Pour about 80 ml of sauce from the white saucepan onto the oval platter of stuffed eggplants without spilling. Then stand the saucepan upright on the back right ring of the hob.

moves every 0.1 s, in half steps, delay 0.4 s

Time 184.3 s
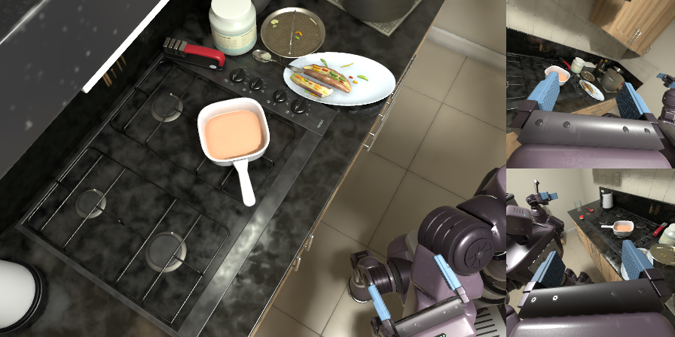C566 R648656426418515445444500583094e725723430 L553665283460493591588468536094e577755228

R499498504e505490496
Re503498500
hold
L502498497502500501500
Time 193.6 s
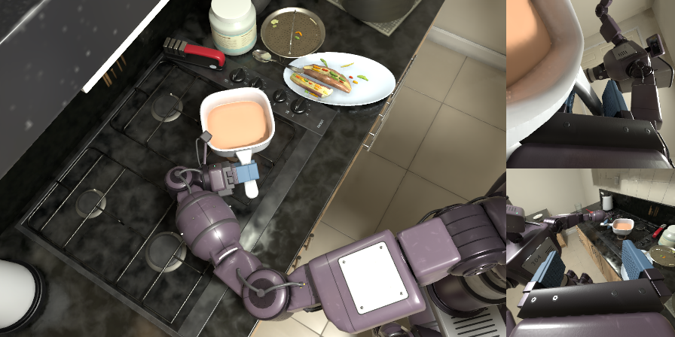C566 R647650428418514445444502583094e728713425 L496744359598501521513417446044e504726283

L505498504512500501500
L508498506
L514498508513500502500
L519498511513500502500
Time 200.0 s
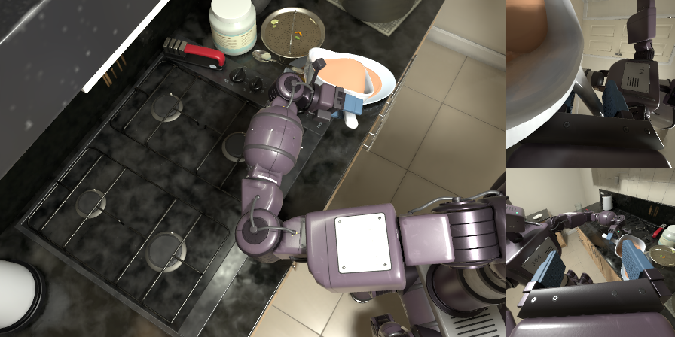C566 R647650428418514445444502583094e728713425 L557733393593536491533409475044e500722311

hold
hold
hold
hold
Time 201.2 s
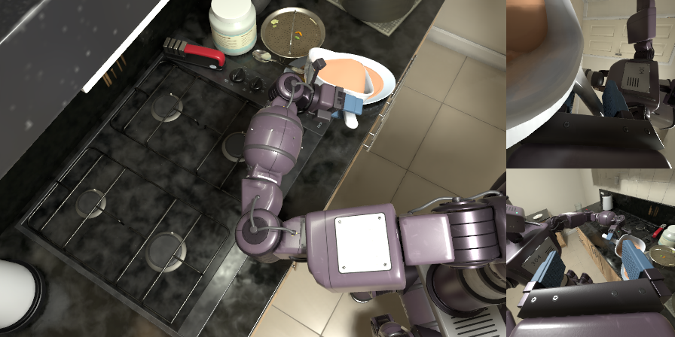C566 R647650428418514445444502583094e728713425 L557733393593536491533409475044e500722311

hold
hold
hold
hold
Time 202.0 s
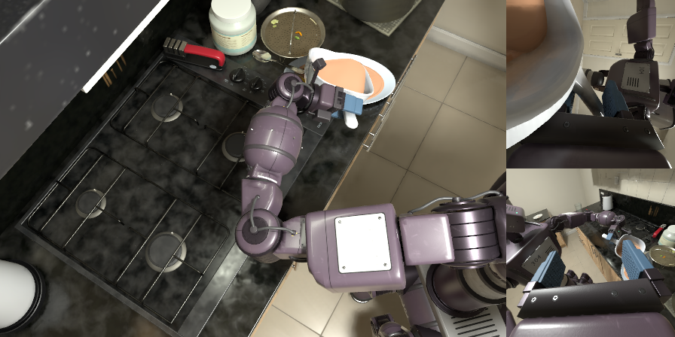C566 R647650428418514445444502583094e728713425 L557733393593536491533409475044e500722311

hold
hold
hold
L500496500
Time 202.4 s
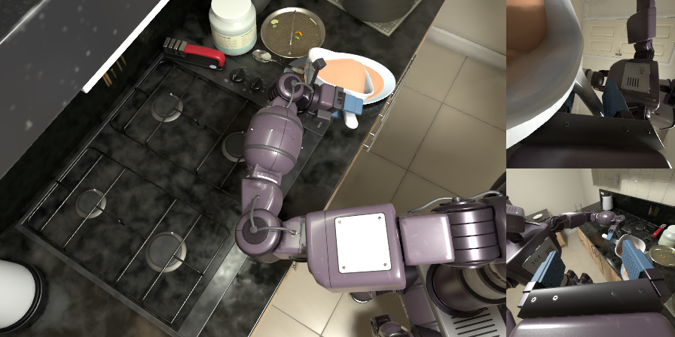C566 R647650428418514445444502583094e728713425 L557733393593536491533409475044e500722311

L498500499511502498500
L497508498516502495500
L496514495519500491500
L495518494520500490500
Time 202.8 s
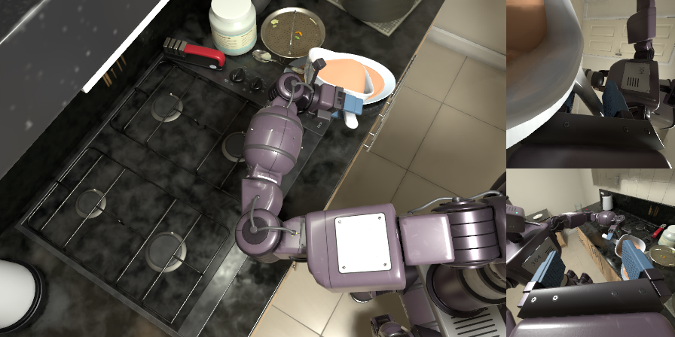C566 R647650428418514445444502583094e728713425 L557733393593536491533409475044e500722311

L495520494521500488500
L495522494522500486500
L495518494520500490500
L497512493515500493500
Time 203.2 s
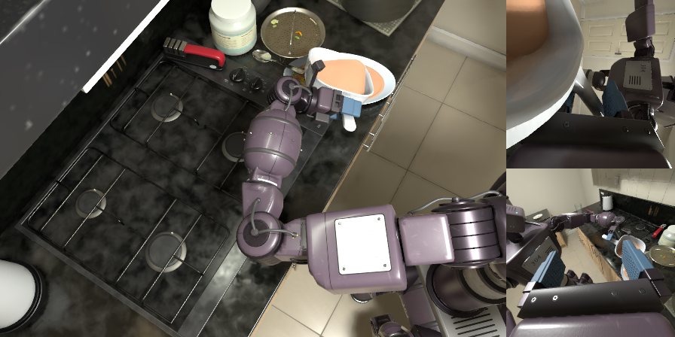C566 R647651428418514445444502583094e728713425 L556736393594533492529409470044e501724310

L500502497
hold
hold
L500496500
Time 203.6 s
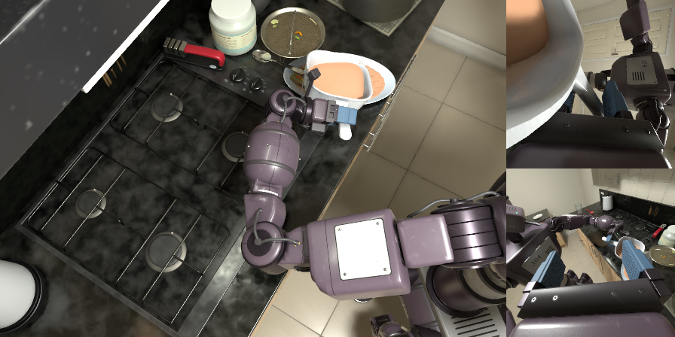C566 R647651428418514445444502583094e728713425 L555741391597524495521410462044e503731307

hold
hold
hold
hold
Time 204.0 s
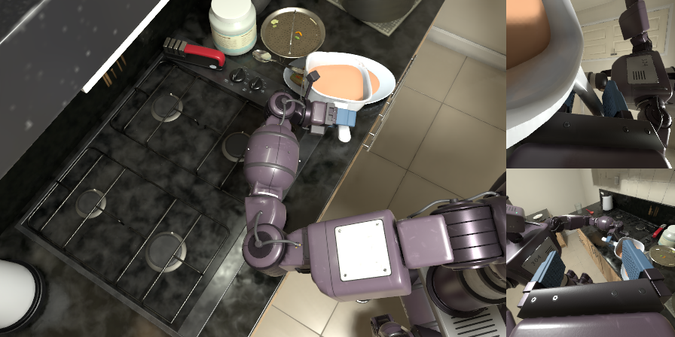C566 R647650428418514445444502583094e728713425 L555742391597523495520410461044e503731306

hold
hold
L500492500511500498500
L497490500
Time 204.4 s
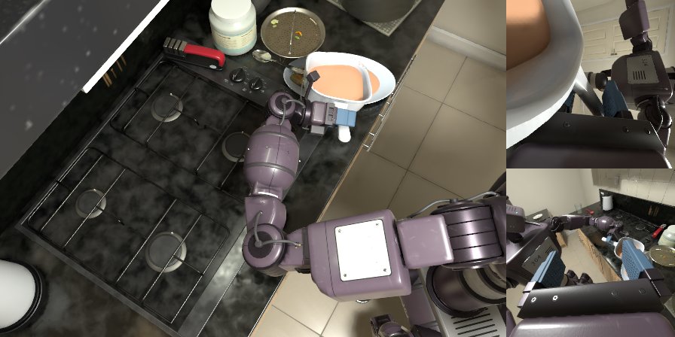C566 R647650428418514445444502583094e728713425 L555742391597523495520410461044e503731306

L496488499512500497500
L493488500514498495500
L490490497517498490500
L485492497519496487500
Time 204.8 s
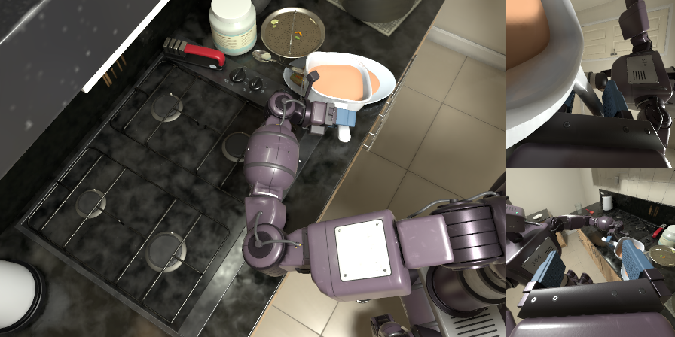C566 R647650428418514445444502583094e728713425 L555742391597523495520410461044e503731306

L480496498521494485500
L476500500521492485500
L467506501523488485500e509518481
L456512503525484486500e510520480
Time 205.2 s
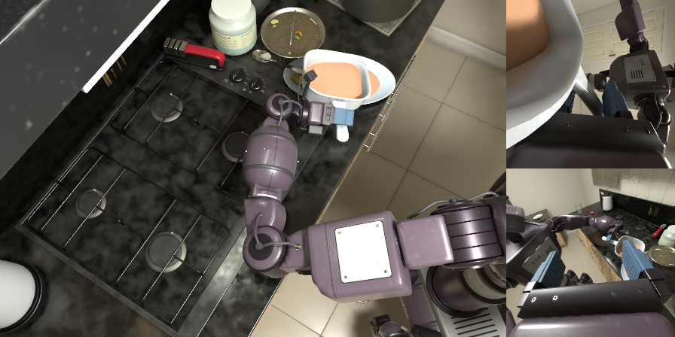C566 R647650428418514445444502583094e728713425 L554740391598519497516411458044e504732305

L441516506523480489500e512520479
L431516509519476491500e513520482
L420512511516472495500e509512481
L411506514514468498500e503504485
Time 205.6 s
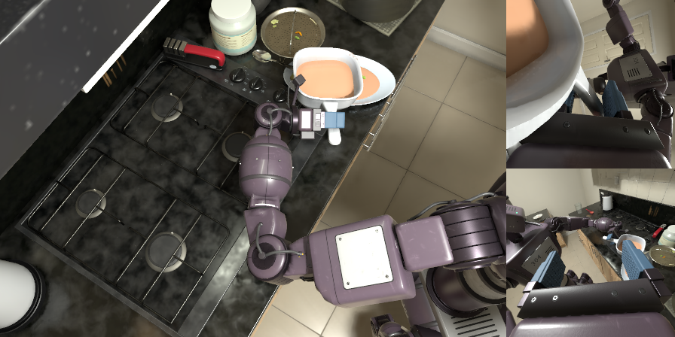C566 R647650428418514445444502583094e728713425 L549741391599510503510413452044e506736302

L404500519512466501500e499498492
L401496520510466503500e497496498
L399494523509468504500e496494505
L398494525508468503500e497494515
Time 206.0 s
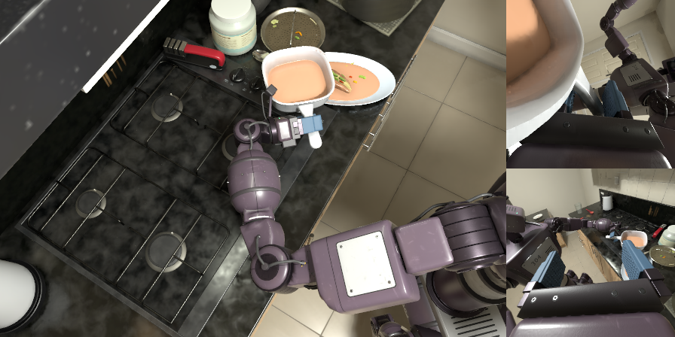C566 R647650428418514445444502583094e728713425 L536745392598500521512417445044e508739297

L398494528509466504500e496494519
L400494529509466504500e496496526
L398494532508468506500e495494534
L399494533507470507500e495492544
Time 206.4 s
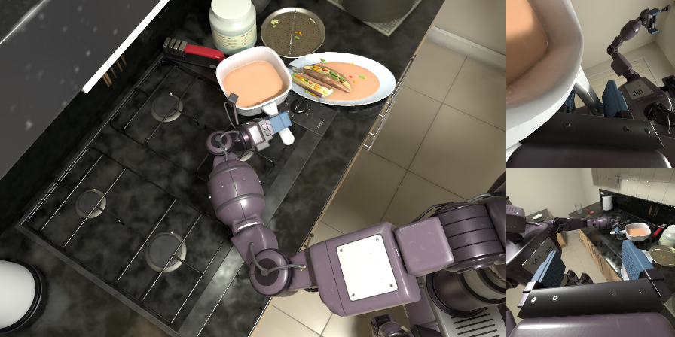C566 R647651428418514445444502583094e728713425 L515746396589499545525418449044e507738296

L400498531507470507500e496492549
L406506531507472507500e500492557
L417526526505474506500e503496564
L431540524505480506500e508496570
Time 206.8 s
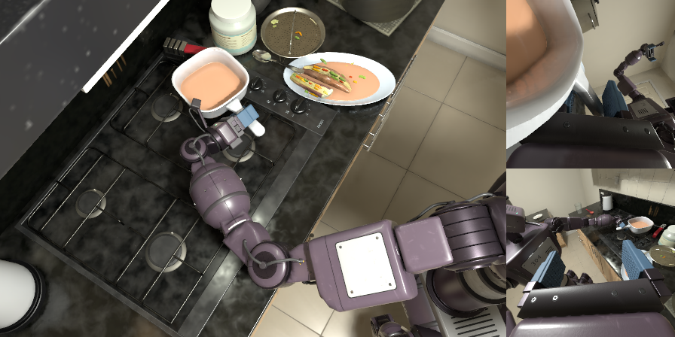C566 R647650428418514445444502583094e728713425 L490747403573498568537417458044e506737301

L449540520504486508500e509494569
L465530514506490509500e509492559
L481516509506494509500e507492537
L493510503e506494522
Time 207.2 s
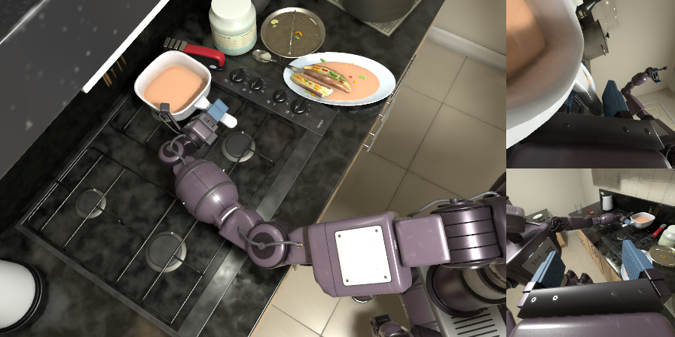C566 R647650428418514445444502583094e728713425 L471749408559498581545417466044e506735312

L499508502500500503500e505498511
Le504502505
L500502500502500501490
L501502498503500502490
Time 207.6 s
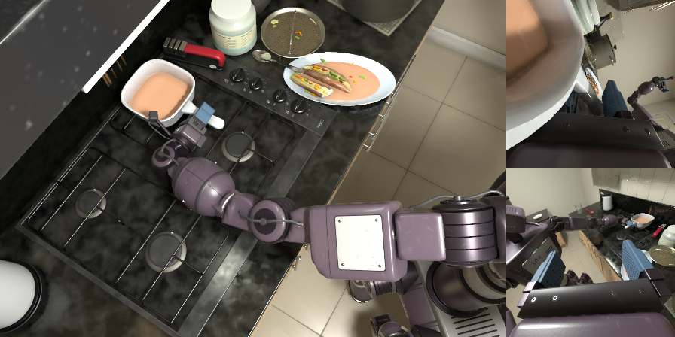C566 R647650428418514445444502583094e728713425 L461758412550498587549418470044e507734325

L500502500503500502490
hold
L500500500
hold
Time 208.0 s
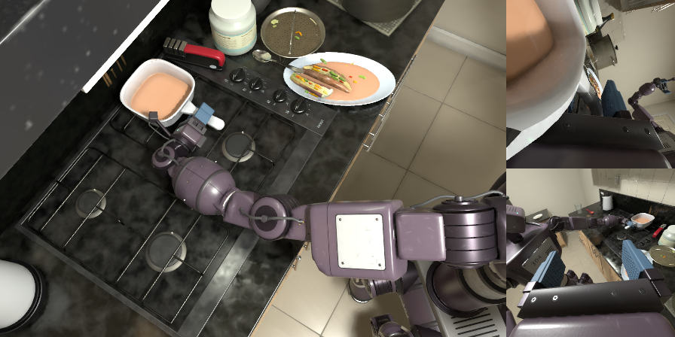C566 R648650428418514445444502583094e728713425 L461759412549499587549417471041e507734326

hold
L499496502499502502500
L498496503487500498529
hold
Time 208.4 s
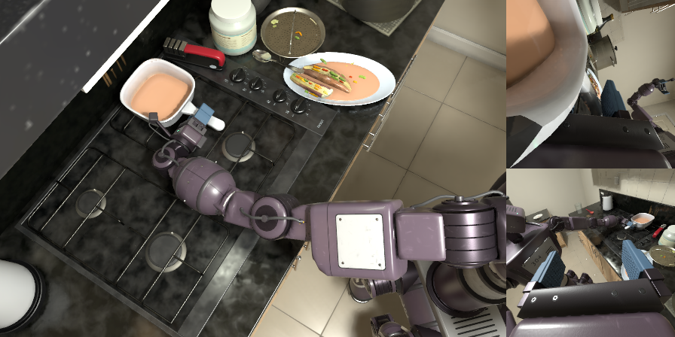C566 R647650428418514445444502583094e728713425 L461759412549498587548417471040e507735326

L500500500
hold
hold
hold
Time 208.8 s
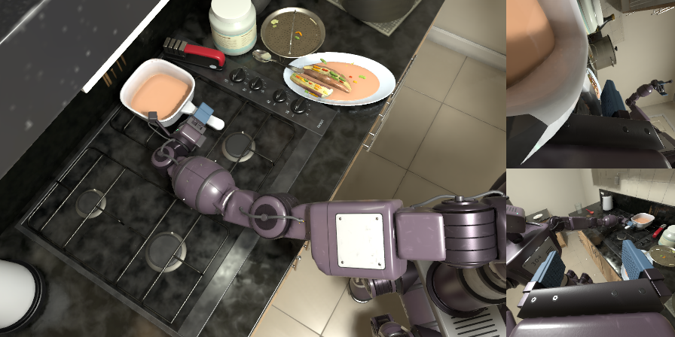C566 R647650428418514445444502583094e728713425 L460759412549501587546415475039e507734326

L500500497
L494500491
L488498479
L479496465
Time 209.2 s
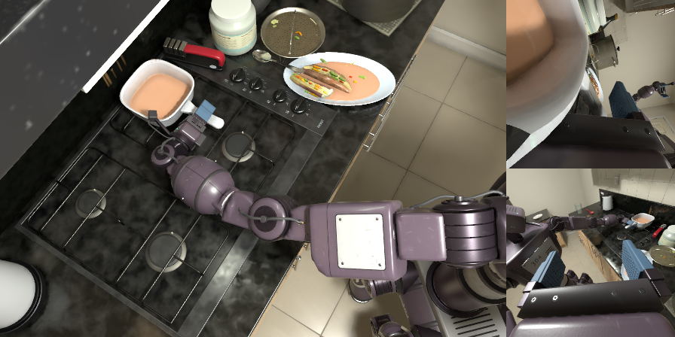C566 R647650428418514445444502583094e728713425 L460759412549502587547415476069e507734325

L474494451500500500505
L477482446
L487472446
L507456453
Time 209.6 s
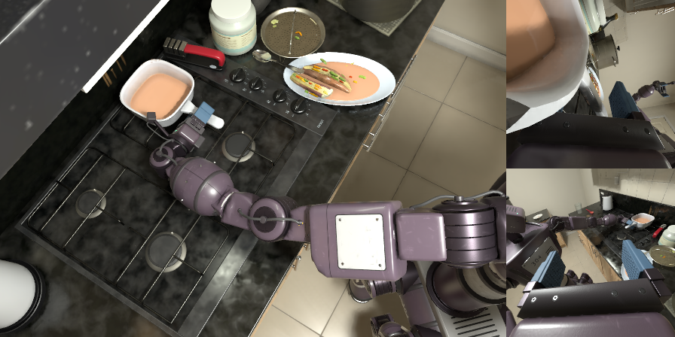C566 R647650428418514445444502583094e728713425 L459759410549502587547415476069e506733324

L524442463e493500401
L535434469500502500503
L539426467
L540424465500500500503
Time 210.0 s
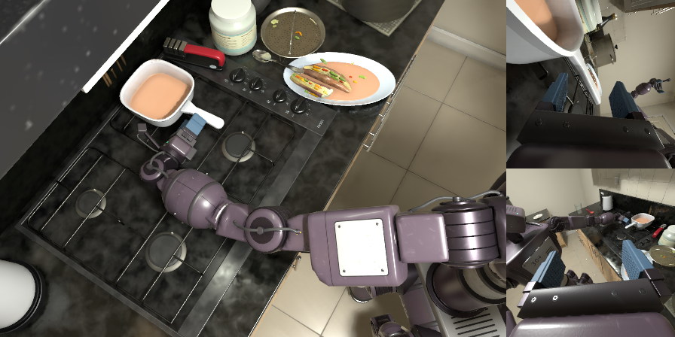C566 R647650428418514445444502583094e728713425 L455756400549503587547415476073e504732316

L538430468500500500500
L532444474
L520462483
L513476489
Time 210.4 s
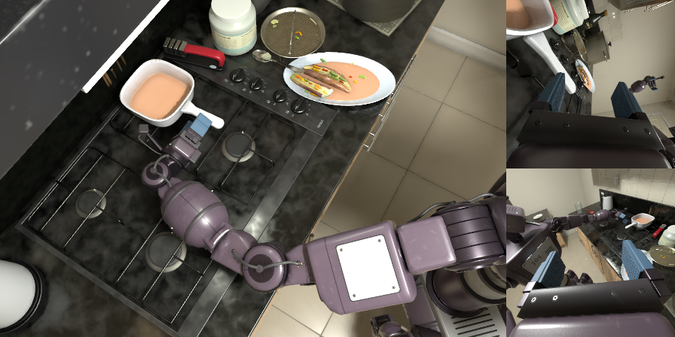C566 R648650428418514445444502583094e728713425 L460744393549503587547415476077e503730295

hold
hold
hold
hold
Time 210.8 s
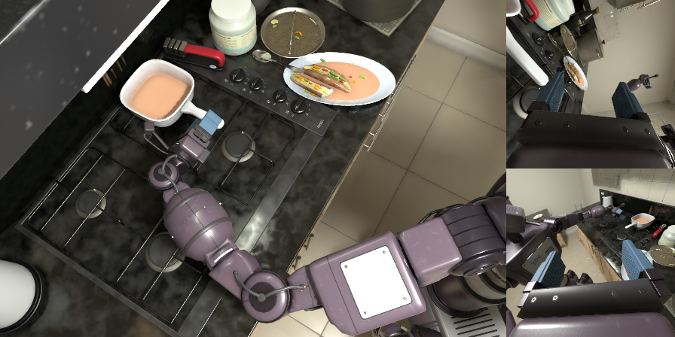C566 R648650428418514445444502583094e728713425 L468730386549503587547415477080e503724282

hold
hold
L500500500
hold
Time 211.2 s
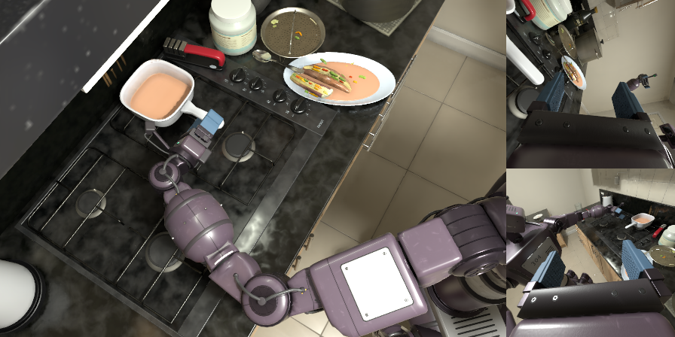C566 R647650428418514445444502583094e728713425 L468729386549503587547415477080e503724281

hold
hold
hold
hold
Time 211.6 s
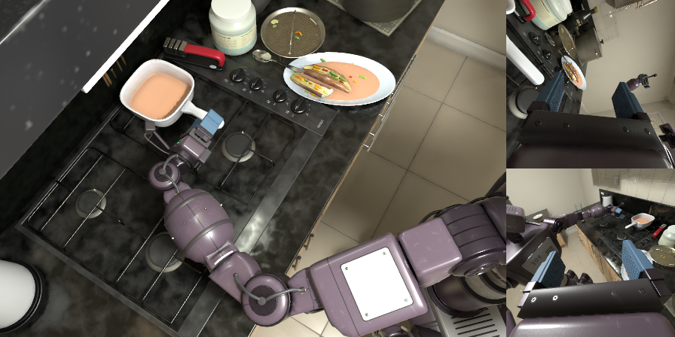C566 R647650428418514445444502583094e728713425 L468729386549503587547415476080e503724281

hold
hold
hold
hold
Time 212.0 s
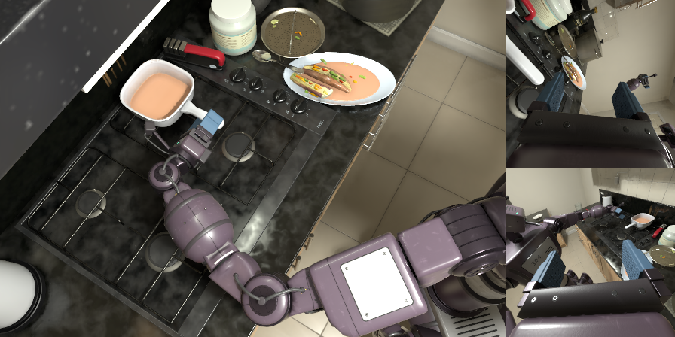C566 R647650428418514445444502583094e728713425 L468729386549503587547415476080e503724281

hold
hold
hold
hold
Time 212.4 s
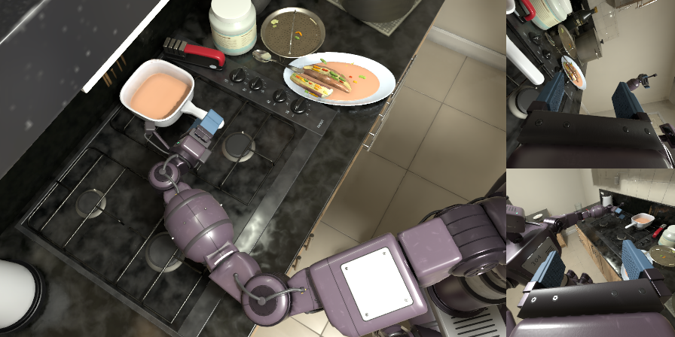C566 R647650428418514445444502583094e728713425 L468729386549503587547415476080e503724281

hold
hold
hold
hold
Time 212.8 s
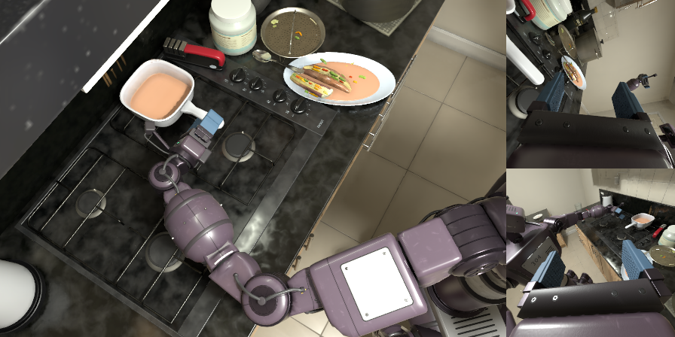C566 R647650428418514445444502583094e728713425 L468729386549503587547415476080e503724281

done
